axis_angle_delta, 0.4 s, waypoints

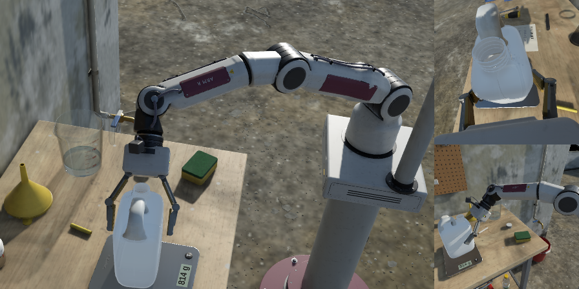R 581 591 113, -9 74 -66, 99 12 0, 115. Camera 386 1376 1033, 5 -77 -64, -99 -14 9

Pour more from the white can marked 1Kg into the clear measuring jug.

position: 0.7 -5.0 4.5; rotation: -0.98 0.18 0.03 0.5; gripper: 13.2
